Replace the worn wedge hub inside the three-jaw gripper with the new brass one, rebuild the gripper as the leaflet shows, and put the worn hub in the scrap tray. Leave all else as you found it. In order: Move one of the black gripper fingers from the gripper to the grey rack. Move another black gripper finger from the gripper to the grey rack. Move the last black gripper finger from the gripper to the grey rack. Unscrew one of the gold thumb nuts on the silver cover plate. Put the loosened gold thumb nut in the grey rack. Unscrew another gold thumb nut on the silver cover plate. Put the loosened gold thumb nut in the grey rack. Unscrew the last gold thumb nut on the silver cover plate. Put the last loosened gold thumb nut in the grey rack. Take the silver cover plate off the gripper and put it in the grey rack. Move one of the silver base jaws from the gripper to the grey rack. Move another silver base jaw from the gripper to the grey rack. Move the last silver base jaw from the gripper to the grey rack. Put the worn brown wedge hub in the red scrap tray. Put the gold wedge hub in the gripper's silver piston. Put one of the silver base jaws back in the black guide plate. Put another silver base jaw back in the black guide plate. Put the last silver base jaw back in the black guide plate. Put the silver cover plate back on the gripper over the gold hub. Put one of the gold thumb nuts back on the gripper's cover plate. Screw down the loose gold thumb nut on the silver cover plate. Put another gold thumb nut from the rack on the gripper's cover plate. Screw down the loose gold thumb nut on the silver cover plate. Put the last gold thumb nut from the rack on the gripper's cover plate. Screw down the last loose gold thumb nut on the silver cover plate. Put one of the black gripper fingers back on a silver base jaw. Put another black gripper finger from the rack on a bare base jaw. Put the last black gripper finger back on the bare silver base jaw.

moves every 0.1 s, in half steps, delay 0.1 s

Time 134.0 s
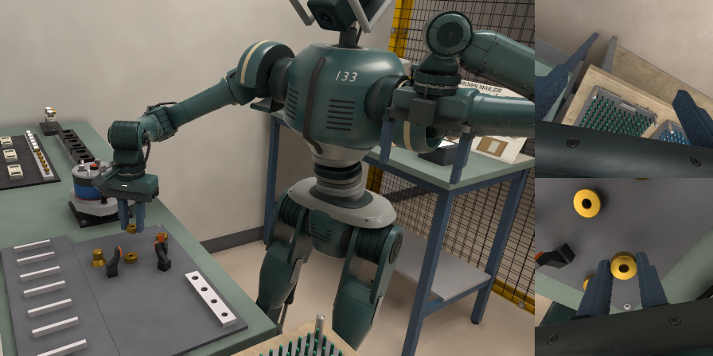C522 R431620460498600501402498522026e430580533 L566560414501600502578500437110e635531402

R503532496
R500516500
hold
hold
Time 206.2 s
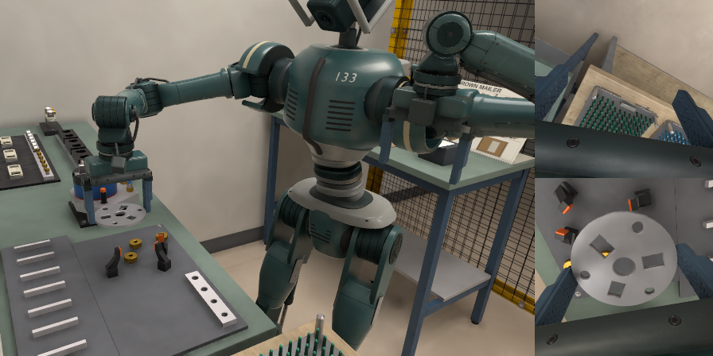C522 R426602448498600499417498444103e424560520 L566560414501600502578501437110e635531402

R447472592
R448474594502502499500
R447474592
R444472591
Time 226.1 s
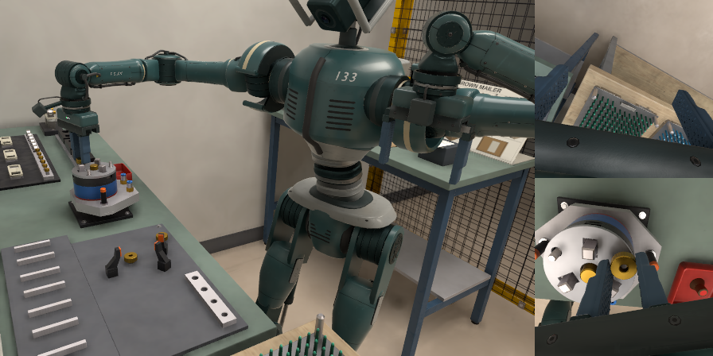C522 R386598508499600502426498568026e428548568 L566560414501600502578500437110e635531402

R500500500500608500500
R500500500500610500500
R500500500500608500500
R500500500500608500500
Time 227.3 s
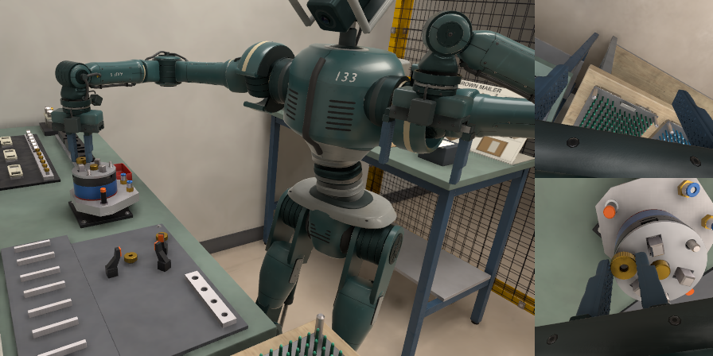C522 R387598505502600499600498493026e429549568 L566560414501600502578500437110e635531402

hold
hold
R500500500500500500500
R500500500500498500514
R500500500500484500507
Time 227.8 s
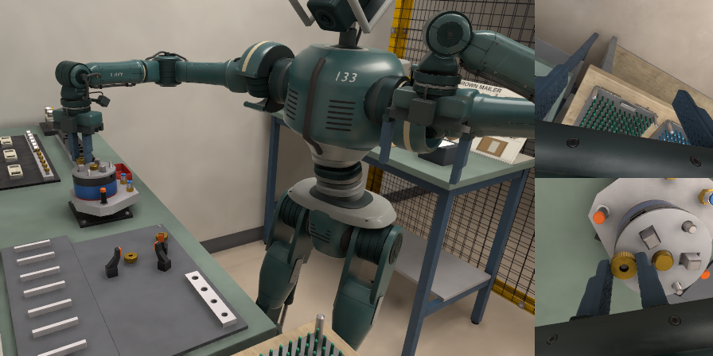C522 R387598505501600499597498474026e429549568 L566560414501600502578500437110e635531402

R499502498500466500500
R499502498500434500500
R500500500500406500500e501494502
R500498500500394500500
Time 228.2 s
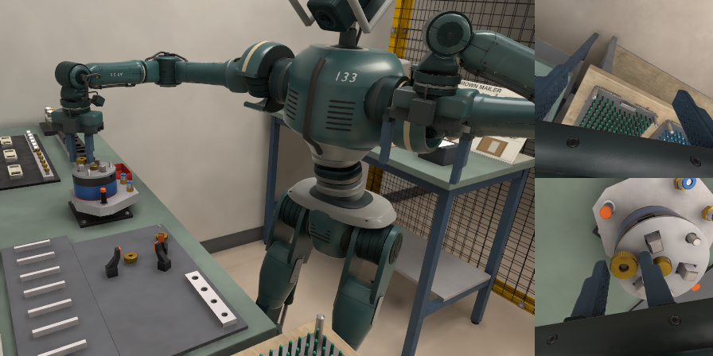C522 R387598505502600499600498502033e428549568 L566560414501600502578500437110e635531402

R500498500500392500500
R500502500500392500500
R500500500500392500500
R500500500500390500500
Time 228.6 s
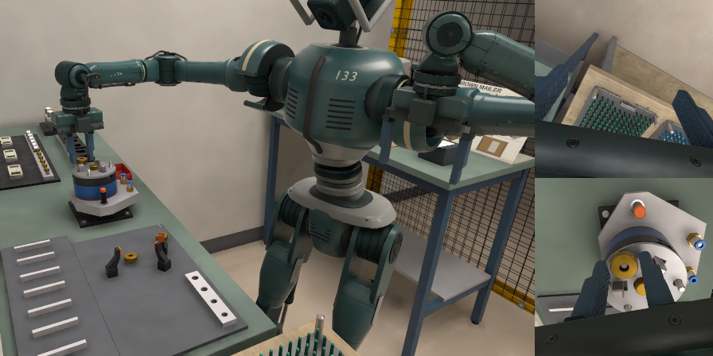C522 R388598506502600501567498574033e428548568 L566560414501600502578500437110e635531402

R500500500500392500500
R500500500500392500500
R500500500498392501500
R500500500498390501500
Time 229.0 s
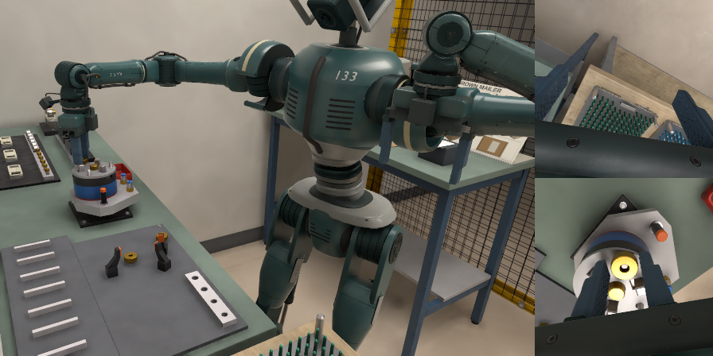C522 R387598508501600502491498600033e428549568 L566560414501600502578500437110e635531402

R500500500500392500500
R500500500500392500500
R500500500500392500500e499490503
R501500502500392500500
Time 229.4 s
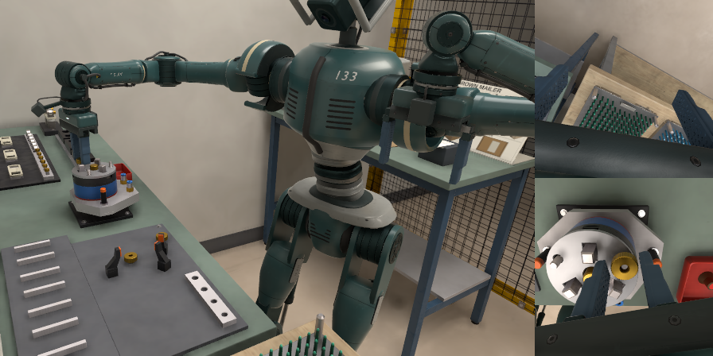C522 R386598508499600501420499560033e428549568 L566560414501600502578500437110e635531402

R500498500500390500500
R500500500500392500500
R499500498500392500500
R500500500500392500500
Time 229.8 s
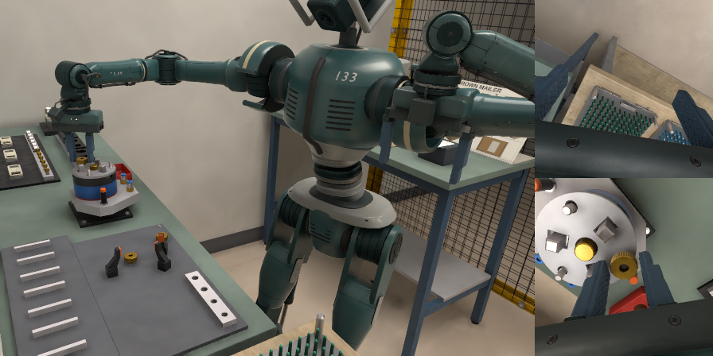C522 R384598507498600500402498482033e428548568 L566560414501600502578500437110e635531402

R500500500500392500500
R500500500500392500500
R500500500500390500500
R500500500500390500500
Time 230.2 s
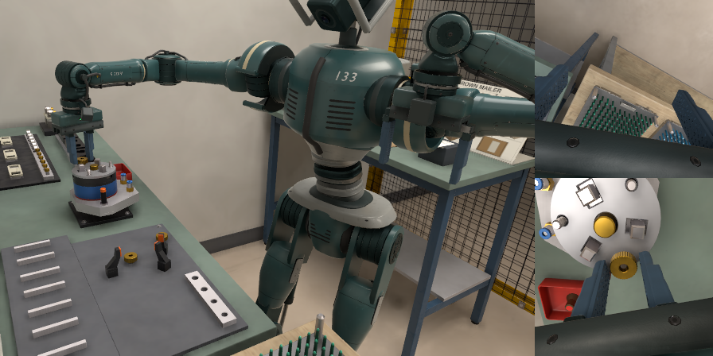C522 R384598506498600499446498416033e428548568 L566560414501600502578500437110e635531402

R498500501500392500500
R500500500500392500500
R502500499500400500500
R500500500500438500500
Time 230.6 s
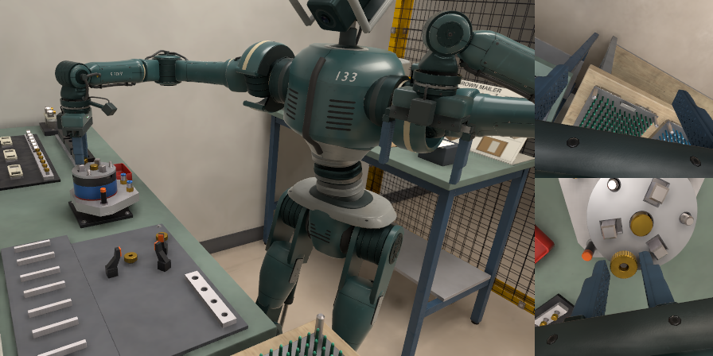C522 R385598504500600498526498404033e429548568 L566560414501600502578500437110e635531402

R500500500500478500500
R500500500
hold
R500500500502504499468
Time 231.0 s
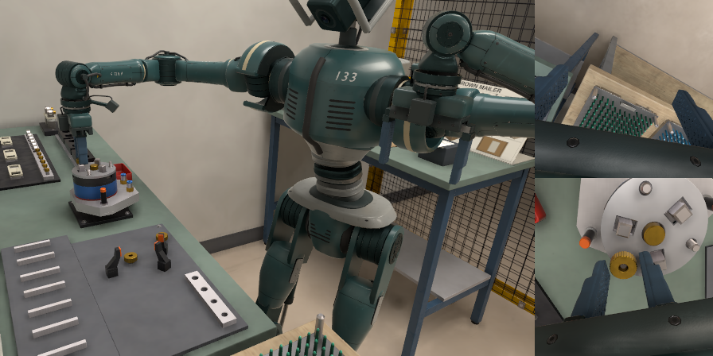C522 R386598504500600498552498415033e429548568 L566560414501600502578500437110e635531402

R500500500500516500500
R498500501500534500500
R500500500500566500500
R500500500500594500500
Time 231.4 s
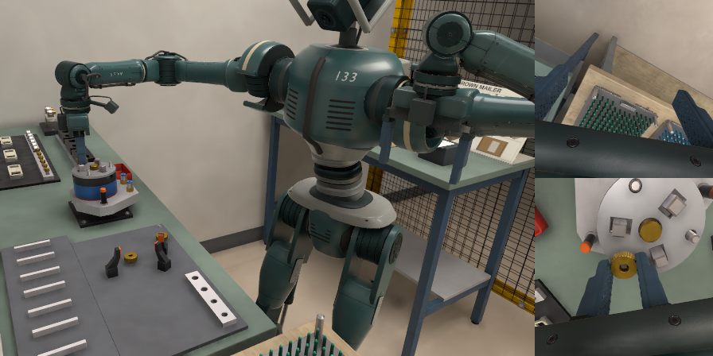C522 R385598504500600499534499406026e428548568 L566560414501600502578500437110e635531402

R500500500500606500500
R500500500500608500500
R500500500500608500500e499490503
R500500500500610500500
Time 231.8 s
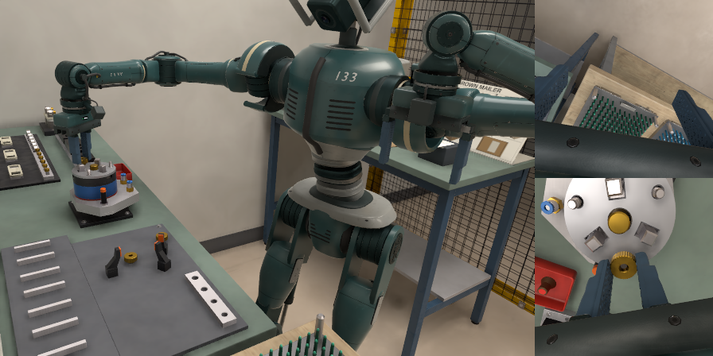C522 R384598506499600499456499410026e428549568 L566560414501600502578500437110e635531402

R500502500500608500500
R500502500500608500500
R500502500500608500500
R500502500500610500500
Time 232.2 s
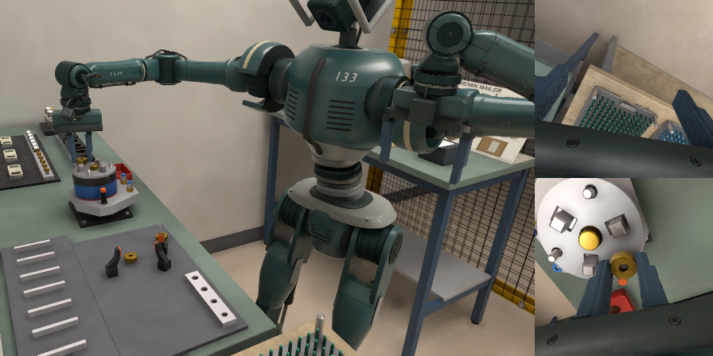C522 R384598507498600500404498471026e428548568 L566560414501600502578500437110e635531402

R500500500500610500500
R500500500500608500500
R500500500500608500500
R500500500500610500500
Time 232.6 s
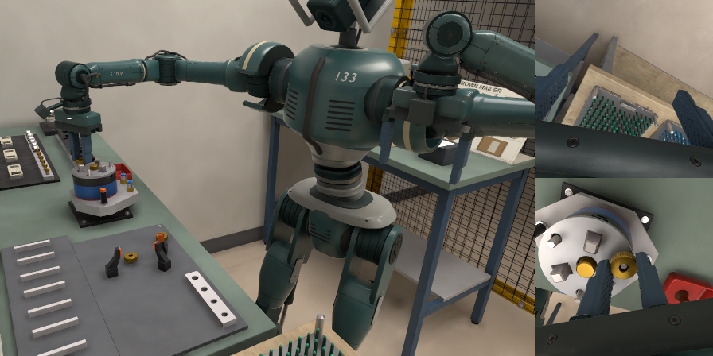C522 R385598508499600501414498551026e429548568 L566560414501600502578500437110e635531402

R500500500500610500500
R500500500500608500500
R500500500500608500500
R500500500500608500500
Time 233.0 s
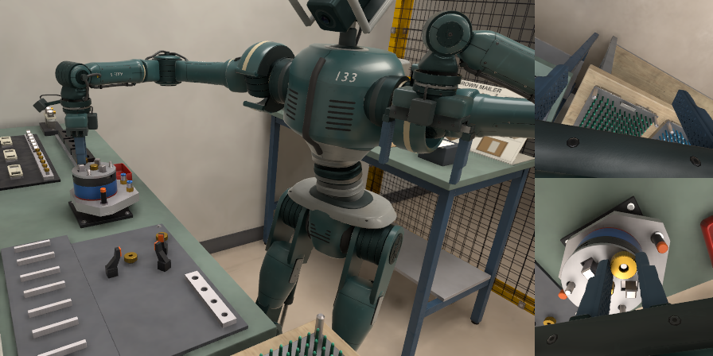C522 R387598508500600502479498598026e429548568 L566560414501600502578500437110e635531402

R500500500500610500500
R500500500500608500500
R500500500500608500500
R500500500500608500500
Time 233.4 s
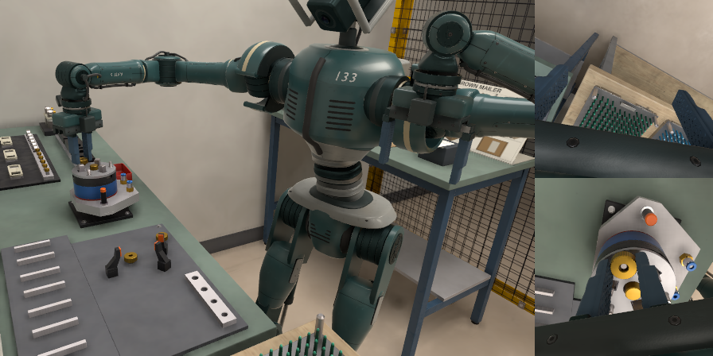C522 R388598507501600501558498581026e429549568 L566560414501600502578500437110e635531402

R500500500500608500500e501496502
R500500500500608500500
R500500500500610500500
R500500500500602500500
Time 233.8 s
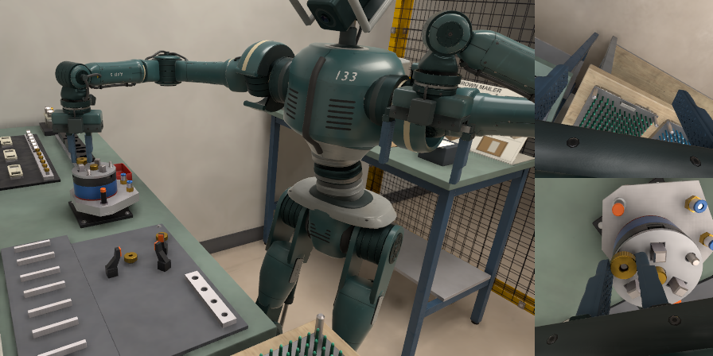C522 R387598505502600500599498513026e429548568 L566560414501600502578500437110e635531402

R500500500500562500500
R500500500500522500500
hold
hold
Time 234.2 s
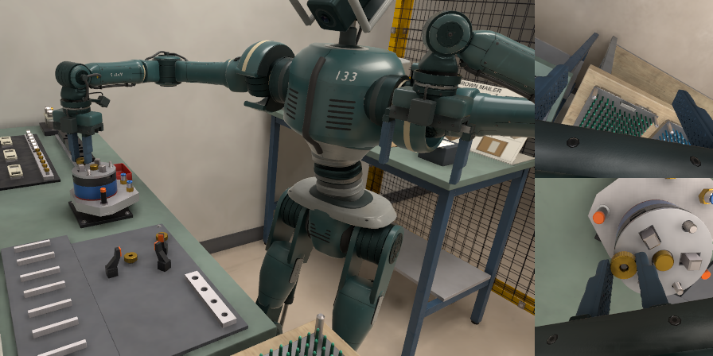C522 R387598505501600499597498474026e429549568 L566560414501600502578500437110e635531402

R500500500500484500515
R500500500500464500506
R500500500500432500500
R500500500500406500500
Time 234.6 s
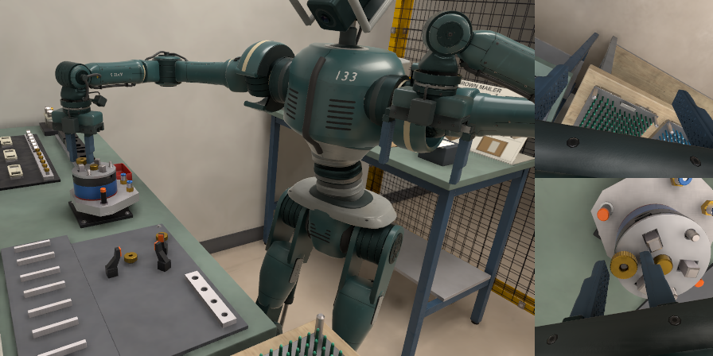C522 R387598505501600499600498494032e429549568 L566560414501600502578500437110e635531402

R500500500500394500500
R500500500500392500500
R500500500500392500500
R500500500500392500500e498490501
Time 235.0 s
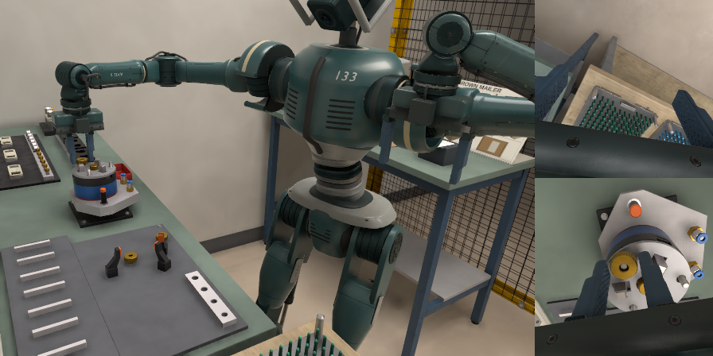C522 R388598506502600501574498567032e429549568 L566560414501600502578500437110e635531402

R500500500500392500500
R500498500500392500500
R503502501500390500500
R500502500500390500500
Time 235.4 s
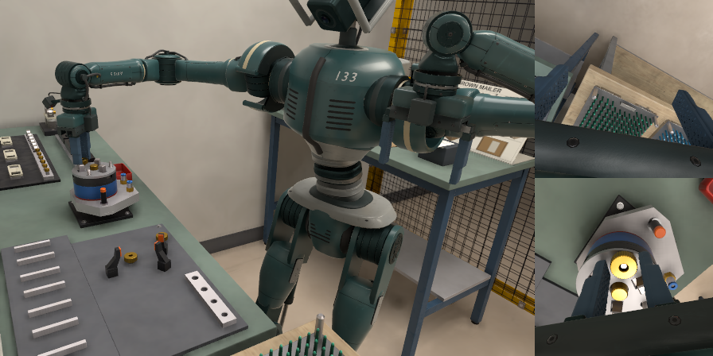C522 R387598508501600502501498600032e428548568 L566560414501600502578500437110e635531402

R500500500500392500500
R500500500500392500500
R500500500500392500500
R500498500500392500500
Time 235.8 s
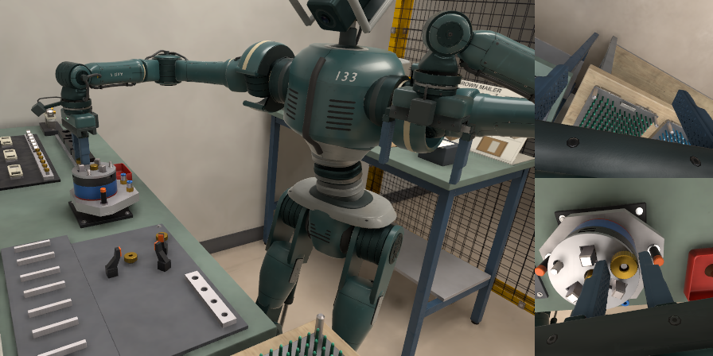C522 R386598508499600502427498568032e429548568 L566560414501600502578500437110e635531402

R500500500500392500500
R500502500500392500500
R500500500500392500500
R500500500500392500500
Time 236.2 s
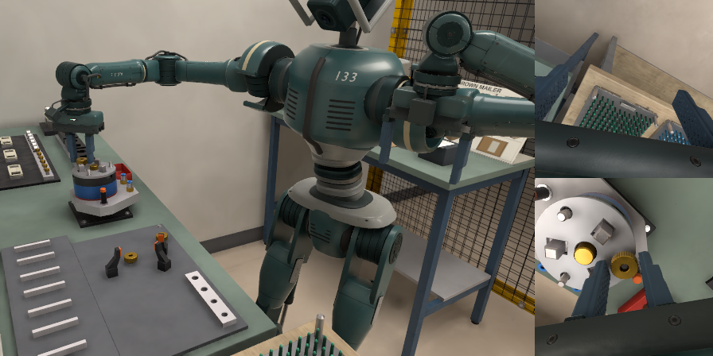C522 R385598507498600501400498492032e429548568 L566560414501600502578500437110e635531402

R499500498500390500500
R499498498500390500500
R498498501500392500500
R498500501500392500500
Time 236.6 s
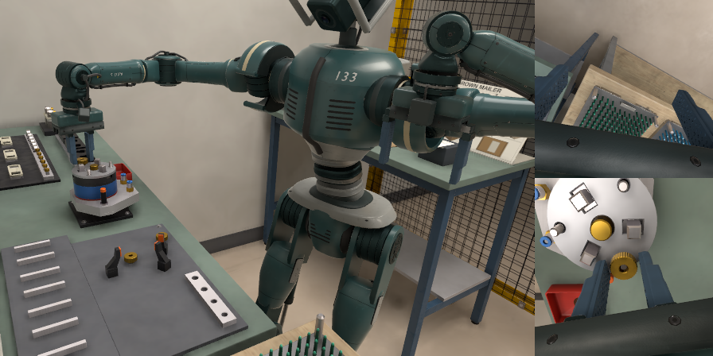C522 R384598506498600499439498421032e429548568 L566560414501600502578500437110e635531402

R500502500500392500500
R500502500500392500500e497492499
R500500500502392499500
R500498500500398500500
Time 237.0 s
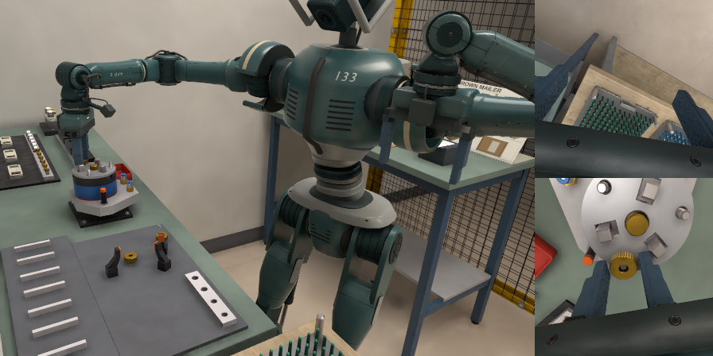C522 R385598505499600498516498401032e429548568 L566560414501600502578500437110e635531402

R502500499500436500500
hold
hold
R500500500500500500500
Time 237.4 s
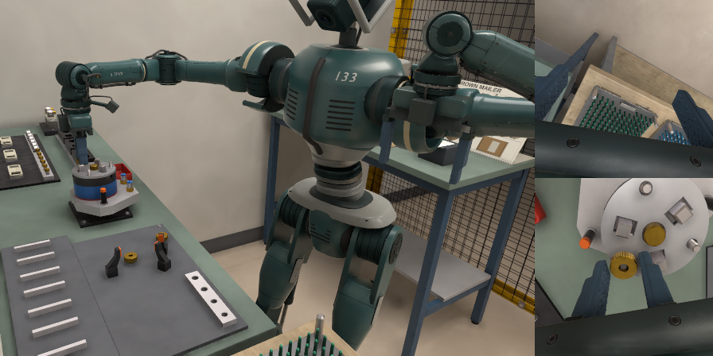C522 R386598504500600498552498414032e428548568 L566560414501600502578500437110e635531402

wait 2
R500500500500516500468
R499500498500536500500
R499500498500566500500
R499500498500594500500
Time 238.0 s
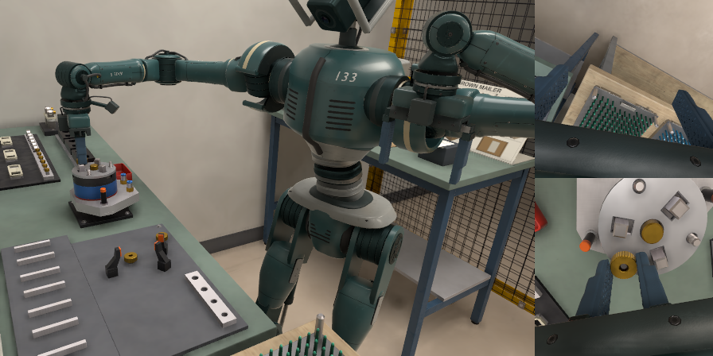C522 R385598504500600498540499409026e428548568 L566560414501600502578500437110e635531402

R499500498500606500500
R499500498500608500500
R500500500500608500500
R500500500500610500500
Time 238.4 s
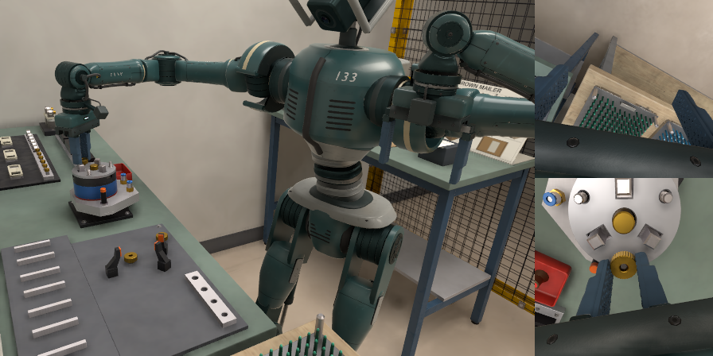C522 R384598505499600499466499406026e428548568 L566560414501600502578500437110e635531402

R502500499500608500500
R501500497500608500500
R501500497500608500500
R501500497500608500500
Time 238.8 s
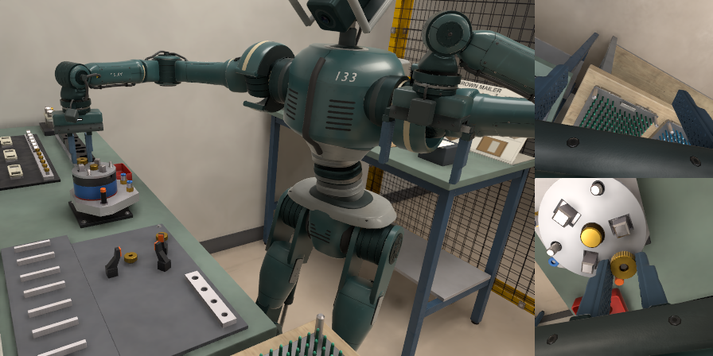C522 R384598507498600500408499462026e428549568 L566560414501600502578500437110e635531402

R501500497500610500500
R501500497500608500500e501496502
R501500497500608500500
R501500497500608500500
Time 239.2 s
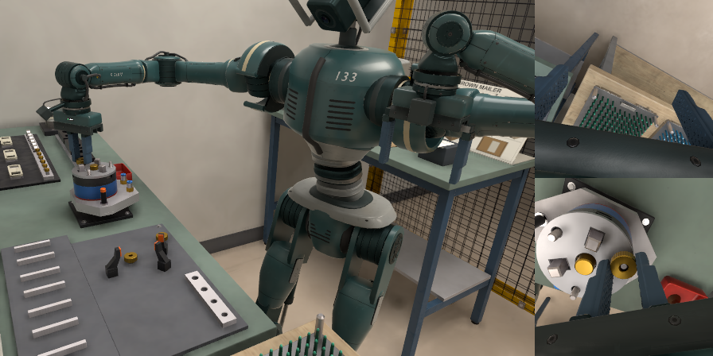C522 R385598508499600501409499542026e428548568 L566559414501600502578500437110e635531402

R501500497500608500500
R499500498500608500500
R499500498500610500500
R499500498500608500500
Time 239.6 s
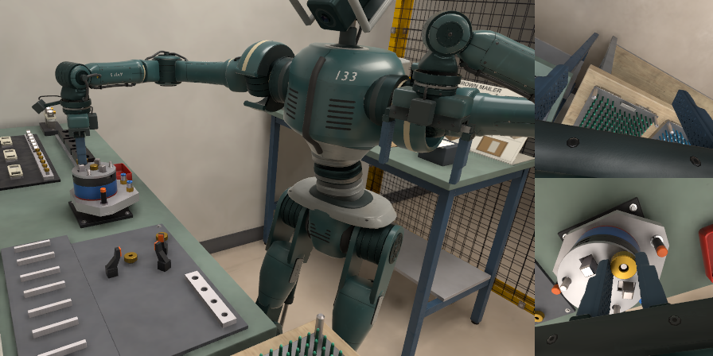C522 R387598508500600502469499595026e429549568 L566560414501600502578500437110e635531402

R499500498500608500500
R499500498500608500500
R499500498500610500500e497492499
R499500498500608500500
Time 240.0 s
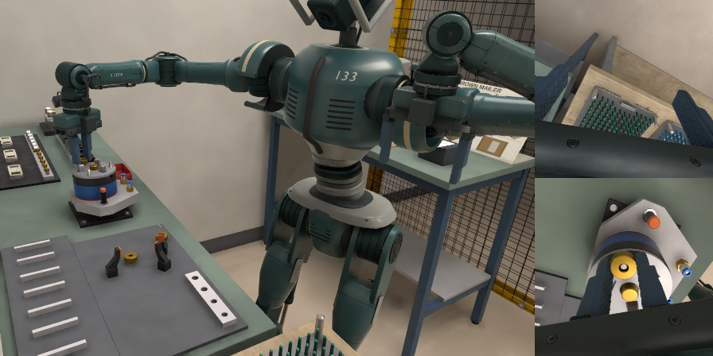C522 R388598507501600501549498587026e429549568 L566560414501600502578500437110e635531402

R499500498500608500500
R499500498500608500500
R499500498500608500500
R499500498500600500500
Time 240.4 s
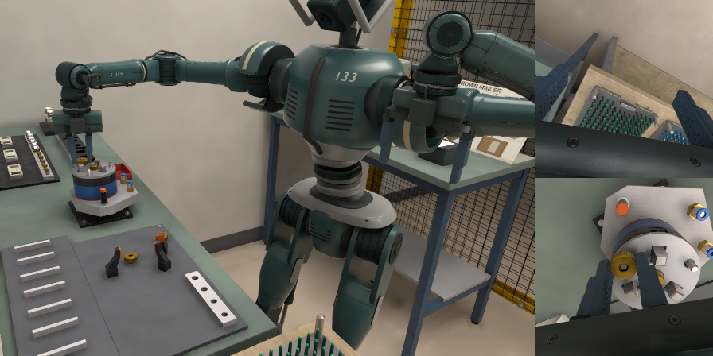C522 R388598505502600500597498523026e429548568 L566560414501600502578500437110e635531402

R499500498500564500500
hold
hold
hold
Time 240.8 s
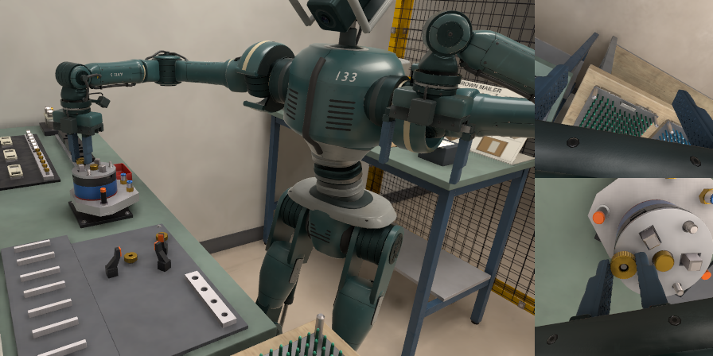C522 R387598505501600499597499474026e428548568 L566560414501600502578500437110e635531402

R499500498500484500514
R499500498500464500507
R500500500500432500500
R499500503500404500500
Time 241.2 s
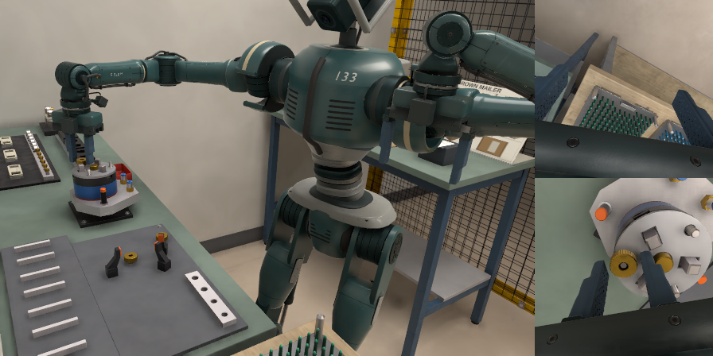C522 R387598504501600499599499487037e428548568 L566560414501600502578500437110e635531402

R499500503500394500500
R500500500500392500500
R499500498500392500500
R499500498500392500500
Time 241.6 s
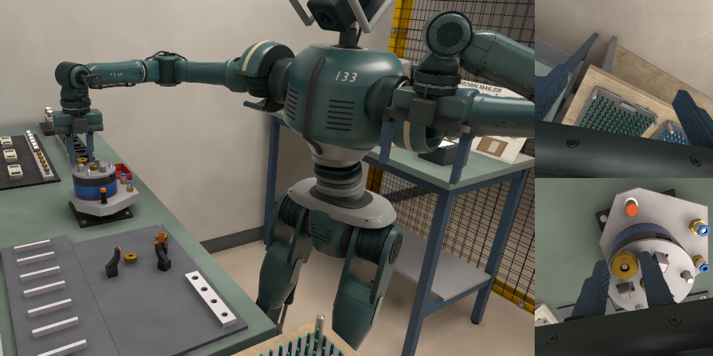C522 R388598506502600500580498560033e428549568 L566560414501600502578500437110e635531402

R500500500500392500500
R501500502501392502500
R501502502501392502500
R500502500500392500500
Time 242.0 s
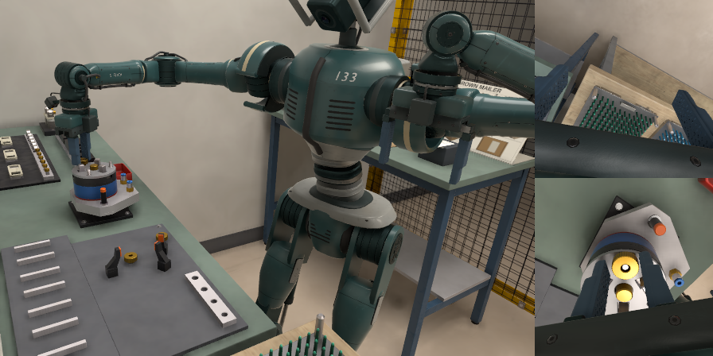C522 R387598507501600502511498599033e428549568 L566560414501600502578500437110e635531402

R500500500500390500500e498490501
R500500500500390500500
R500498500500392500500
R502500499500392500500
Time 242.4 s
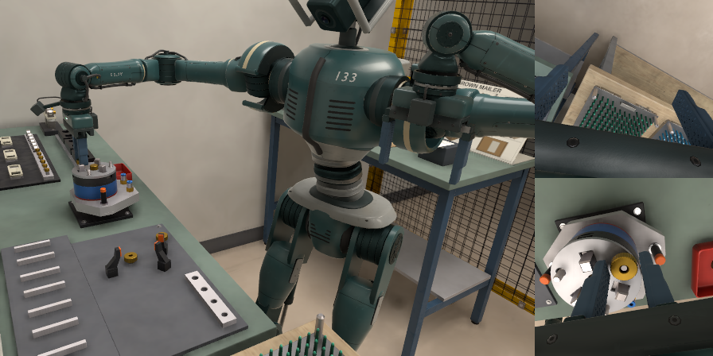C522 R386599508499600502434498575033e428548568 L566560414501600502578500437110e635531402

R500500500500392500500
R500500500500392500500
R500500500500392500500
R500500500500392500500
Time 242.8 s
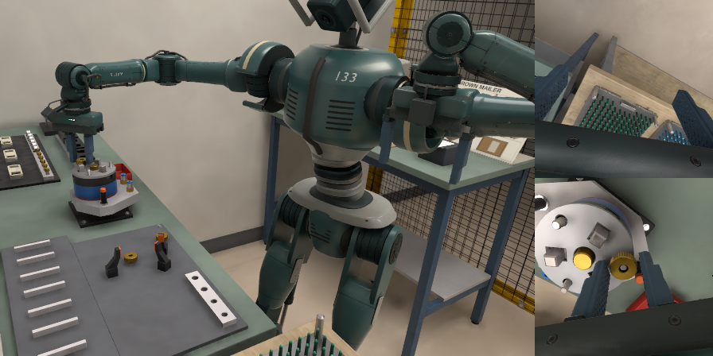C522 R384598507498600501400498502033e428548568 L566560414501600502578500437110e635531402

R500500500500390500500
R500500500500392500500
R500500500500392500500
R500500500502390499500
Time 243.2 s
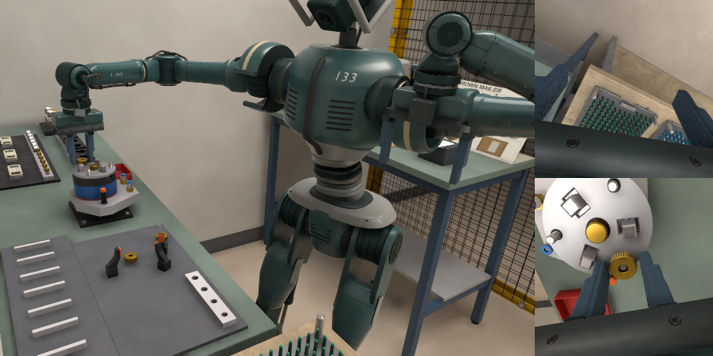C522 R384599506498600499430498428033e429548568 L566560414501600502578500437110e635531402

R500500500502390499500
R500500500500392500500
R501500502500392500500
R501500502500398500500
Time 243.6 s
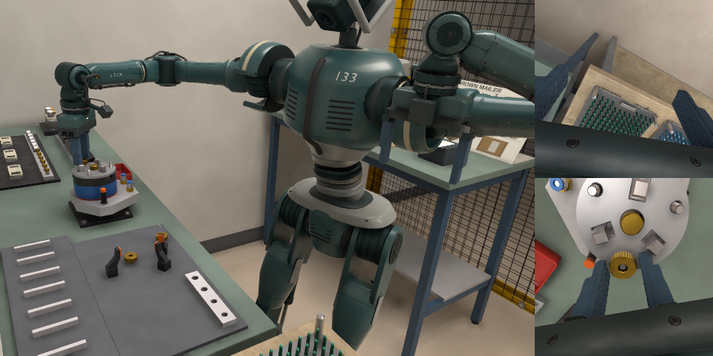C522 R385598505500600498506498400033e428549568 L566560414501600502578500437110e635531402

R500500500500438500500
hold
hold
R500500500500500500500
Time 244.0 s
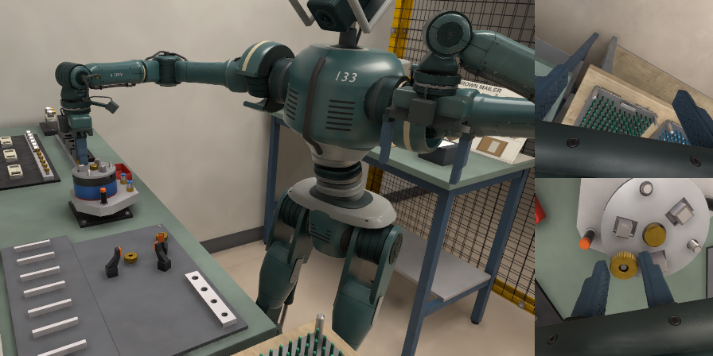C522 R386599504500600498552498415033e428549568 L566560414501600502578500437110e635531402

hold
R500500500500502500468
R500500500500516500500
R500500500500536500500
R499502498500566500500e501496502
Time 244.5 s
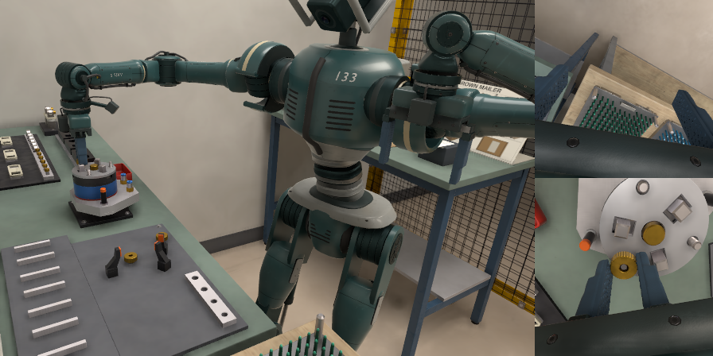C522 R385599504500600498545498410026e428549568 L566560414501600502578500437110e635531402

R499502498500594500500
R499500498500606500500
R499500498500608500500
R499500498500608500500
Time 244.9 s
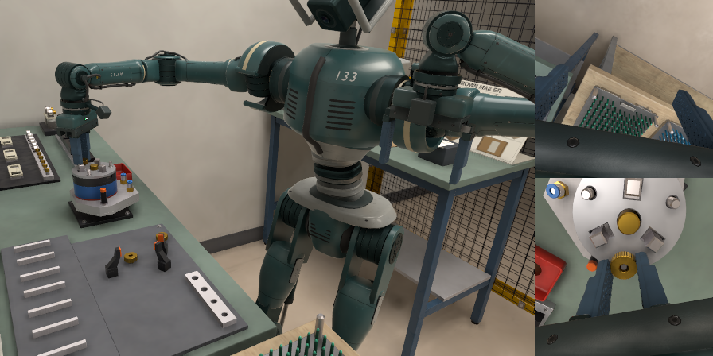C522 R384599505499600499476499403026e428548568 L566560414501600502578500437110e635531402

R499500498500608500500
R499500498500610500500
R499500498500610500500
R499500498500608500500
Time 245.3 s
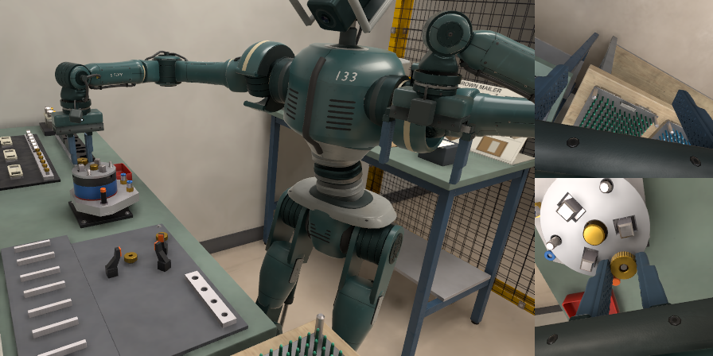C522 R384599507498600500412499452026e428549568 L566560414501600502578500437110e635531402

R499500498500608500500e501496502
R499500498500608500500
R499500498500608500500
R499500498500608500500
